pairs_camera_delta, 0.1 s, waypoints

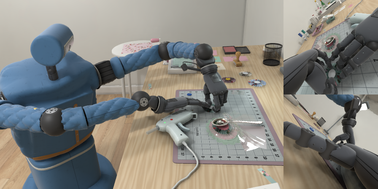R 182 94 1045, 56 73 40, 78 -62 5, 96, tips 124 1 32, 32 128 111, 6 124 122, -21 133 108. L 280 52 1048, 9 89 45, -33 -40 85, 15, tips 17 -24 107, 26 -66 109, 6 -44 71, -13 -40 64. Camera 1316, -9 -89 -46

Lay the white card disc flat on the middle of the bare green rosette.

R: position x=-1 y=+1 z=+0 rotation rx=-0.1 ry=-0.2 rz=+1.3 thumb thumb_x=+0 thumb_y=-1 thumb_z=+0 index index_x=+0 index_y=+0 index_z=+0 middle middle_x=+0 middle_y=+0 middle_z=-2 ring ring_x=+0 ring_y=+0 ring_z=+0 | L: position x=-1 y=-21 z=-8 rotation rx=+0.2 ry=+0.6 rz=+0.3 grip=+6 thumb thumb_x=+0 thumb_y=+4 thumb_z=+1 index index_x=+0 index_y=-4 index_z=+0 middle middle_x=+0 middle_y=+0 middle_z=+4 ring ring_x=+0 ring_y=+0 ring_z=+3
